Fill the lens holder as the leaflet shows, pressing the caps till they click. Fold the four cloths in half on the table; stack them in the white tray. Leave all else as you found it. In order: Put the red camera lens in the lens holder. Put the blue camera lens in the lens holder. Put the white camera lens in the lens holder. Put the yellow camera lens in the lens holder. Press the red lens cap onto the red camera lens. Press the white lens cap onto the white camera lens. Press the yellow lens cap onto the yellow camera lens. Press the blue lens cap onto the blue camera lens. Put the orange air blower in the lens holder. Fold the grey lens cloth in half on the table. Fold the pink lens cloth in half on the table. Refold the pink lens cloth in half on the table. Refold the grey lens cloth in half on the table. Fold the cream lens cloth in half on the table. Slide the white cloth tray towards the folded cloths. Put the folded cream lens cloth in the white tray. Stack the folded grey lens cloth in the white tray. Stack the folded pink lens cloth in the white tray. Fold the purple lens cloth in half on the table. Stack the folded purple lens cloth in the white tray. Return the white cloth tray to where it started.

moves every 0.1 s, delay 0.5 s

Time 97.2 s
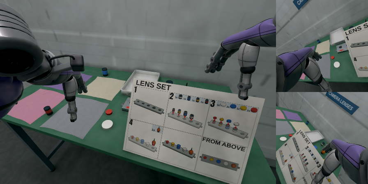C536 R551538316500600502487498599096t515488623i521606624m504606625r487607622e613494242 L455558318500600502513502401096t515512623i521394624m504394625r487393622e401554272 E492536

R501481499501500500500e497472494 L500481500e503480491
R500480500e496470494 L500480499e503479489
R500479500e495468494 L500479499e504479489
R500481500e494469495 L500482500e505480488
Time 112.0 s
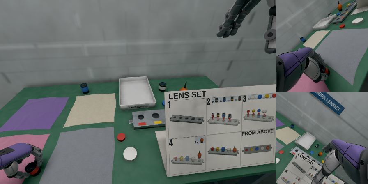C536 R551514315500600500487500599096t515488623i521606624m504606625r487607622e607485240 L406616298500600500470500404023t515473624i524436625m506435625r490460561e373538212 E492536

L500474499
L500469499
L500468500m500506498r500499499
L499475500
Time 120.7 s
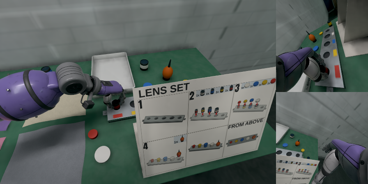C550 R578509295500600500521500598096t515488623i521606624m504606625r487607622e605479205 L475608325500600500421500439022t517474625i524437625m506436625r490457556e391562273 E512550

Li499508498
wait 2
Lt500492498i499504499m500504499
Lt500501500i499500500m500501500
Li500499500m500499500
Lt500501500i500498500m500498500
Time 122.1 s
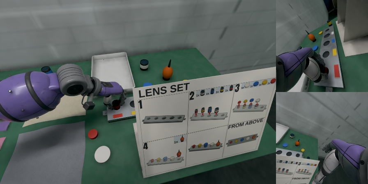C550 R578509295500600500521500598096t515488623i521606624m504606625r487607622e605479205 L475609324500600499421500439027t517476624i523434625m505433625r490457556e391562273 E512550

Lr500500503
hold
hold
L500495500
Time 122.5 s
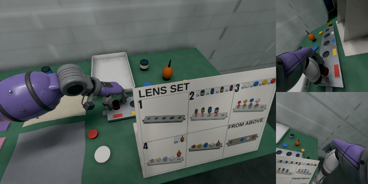C550 R578509295500600500521500598096t515488623i521606624m504606625r487607622e605479205 L475610324500600499421500439054t516488624i524419625m506419625r490460562e391562273 E512550

L501486501
L501479501
L501476500e498489506
L500476500
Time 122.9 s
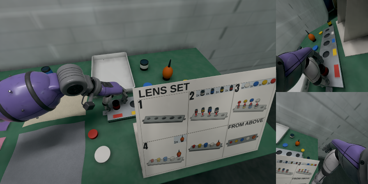C550 R578509295500600500521500598096t515488623i521606624m504606625r487607622e605479205 L475609324500600500421500439057t515490624i524417625m506418625r490460566e391562273 E512550

L500477501
L500482501
L500491500
hold
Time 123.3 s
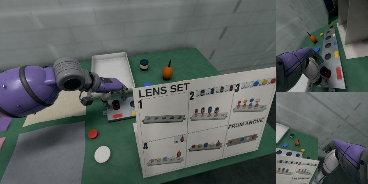C550 R578509295500600500521500598096t515488623i521606624m504606625r487607622e605479205 L475602325500600500421500439057t515490624i524417625m506418625r490460566e391559275 E512550

hold
hold
L483496507500496500500t500505500i500494500m500494500
L466491514500492500500t500508500i500492500m500492500
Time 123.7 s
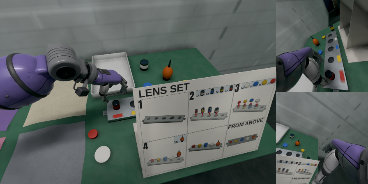C550 R578509295500600500521500598096t515488623i521606624m504606625r487607622e605479205 L476594325500600500421500439057t515490624i524417625m506418625r490460566e391557277 E512550

L458489518500490500500
L459489518500490500500t500504500
L458489518500490500500
L459489518500490500500
L459490518500490500500
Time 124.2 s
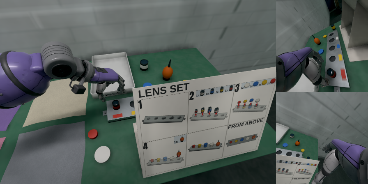C550 R578509295500600500521500598096t515488623i521606624m504606625r487607622e605479205 L468593328500600500425499434065t515493625i524413625m506413625r490460566e387553274 E512550

L459491518500490500500
L458495521500489500500
L456500525500489500500
L456502525500489501500
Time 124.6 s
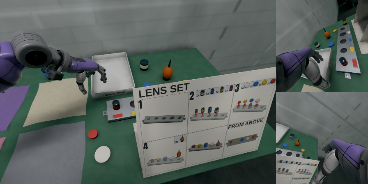C550 R578509295500600500521500598096t515488623i521606624m504606625r487607622e605479205 L451588336500600500435500424073t515497625i524410625m506410625r490460566e380543267 E512550

L455502526501488501500
L456502525501488501500
L456503525500488500500
L456502525500489500500
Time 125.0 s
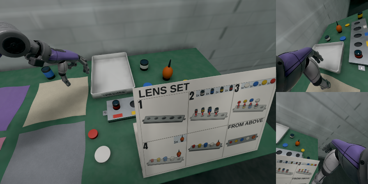C550 R578509295500600500521500598096t515488623i521606624m504606625r487607622e605479205 L433586345501600499448500415073t515497625i524410625m506410625r490460566e377537263 E512550

L456502525500489501500
L456502526500488501500e508509514
L457502526501488501500
L457502526501488501500
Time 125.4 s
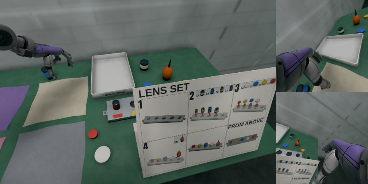C550 R578509295500600500521500598096t515488623i521606624m504606625r487607622e605479205 L411587357501600499466500406073t515497625i524410625m506410625r490460566e378538264 E512550

L457503526501488501500
L468509520500492501500
L480514513500495501500
L486517509500496501500
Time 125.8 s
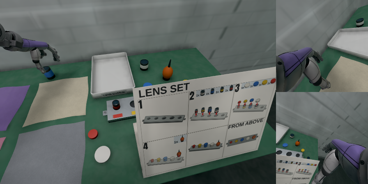C550 R578508295500600500521500598096t515488623i521606624m504606625r487607622e605479205 L394587367501600499480499402073t515497625i524410625m506410625r490460566e381542270 E512550

L487517508501497501500
L492510505501498501500
L497504502
hold
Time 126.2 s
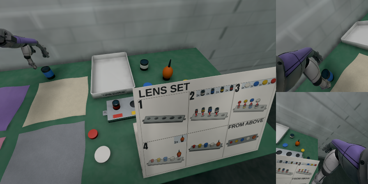C550 R578508295500600500521500598096t515488623i521606624m504606625r487607622e605479205 L380591375501600499493499400073t515497625i524410625m506410625r490460566e388546279 E512550

hold
hold
hold
L501508500
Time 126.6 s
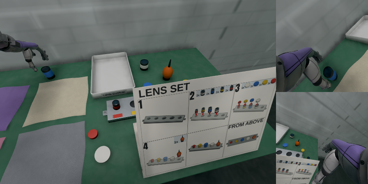C550 R578508295500600500521500598096t515488623i521606624m504606625r487607622e605479205 L376595377500600500496500400073t515497625i524410625m506410625r490460566e391548282 E512550

L502517499
L502521498
L501519499
L501516499
L501513499
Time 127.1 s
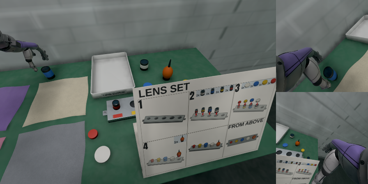C550 R578508295500600500521500598096t515488623i521606624m504606625r487607622e605479205 L377597377500600500496500400073t515497625i524410625m506410625r490460566e391548282 E512550

L500507499
L500502500
hold
hold
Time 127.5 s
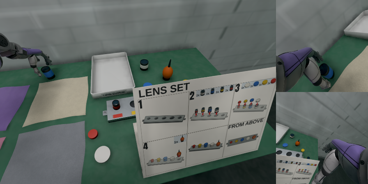C550 R578508295500600500521500598096t515488623i521606624m504606625r487607622e605479205 L377605377500600500496500400073t515497625i524410625m506410625r490460566e392552281 E512550

Lt500495500i500505500m500505500
hold
Li500505500m500505500
Lt500496500i500505500m500505500
Lt500496500i500505500m500505500
Lt500496500i500505500m500505500
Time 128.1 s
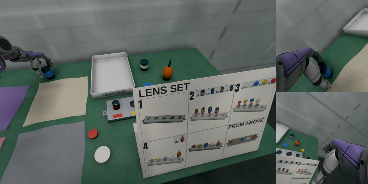C550 R578508295500600500521500598096t515488623i521606624m504606625r487607622e605479205 L377607376500600500496500400068t515495625i524412625m506412625r490460566e392552281 E512550

Lt500496500i500505500m500505500
Lt500496500i500505500m500505500
Lt500496500i500505500m500505500
Lt500496500i500505500m500505500
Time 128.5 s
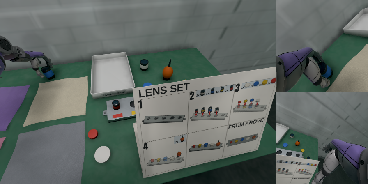C550 R578508295500600500521500598096t515488623i521606624m504606625r487607622e605479205 L377607376500600500496500400058t515491625i524418625m506417625r490460566e392552281 E512550

Lt500496500i500505500m500505500
Lt500496500i500499500m500505500
L500501500t500495500i500498500m500499500
Lt500495500i500498500
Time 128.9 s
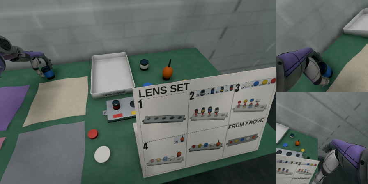C550 R578508295500600500521500598096t515488623i521606624m504606625r487607622e605479205 L377607377500600500496500400048t515486625i524423625m506423625r490460566e392552281 E512550

Lt500495500
Lt500495500
Lt500499500
Lt500494499i500503500m500503500
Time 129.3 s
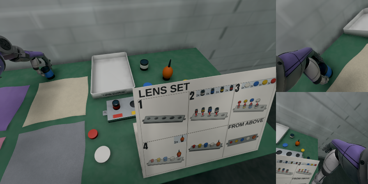C550 R578508295500600500521500598096t515488623i521606624m504606625r487607622e605479205 L377607377500600500496500400041t515482625i524425625m506427625r490460566e392552281 E512550

Lt500488497i499507499m500507498r500500497
Lt501483496i499509499m500509498
Lr500500497
Lt501483496i499509499m500509498r500500497
Li499509498
Lr500500497
Lr500499497
